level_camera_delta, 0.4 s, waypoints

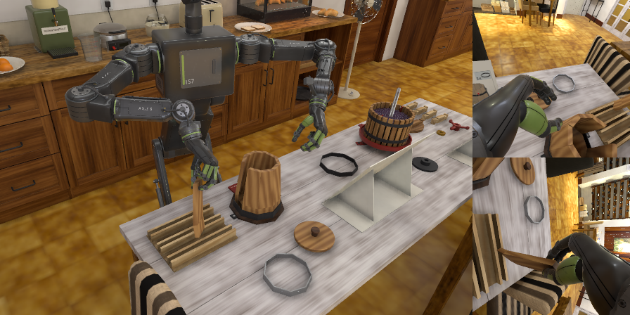R -87 681 869, -27 83 -48, 94 12 -32, 8, tips 16 36 126, 22 59 122, 5 59 120, -10 40 66, -21 39 60. L 244 647 1081, -64 71 -30, -53 -11 84, 35, tips 15 -22 124, 24 -72 125, 6 -71 125, -10 -40 66, -21 -39 60. Base. Camera 1679, 2 55 83, 100 -4 0

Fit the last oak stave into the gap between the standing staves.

R552500591501448501492t500515495i499494498m499495498r500500500l501500500 L500500500500500500499t500500500i500501500m500500500r500500500l500500500 B500500500
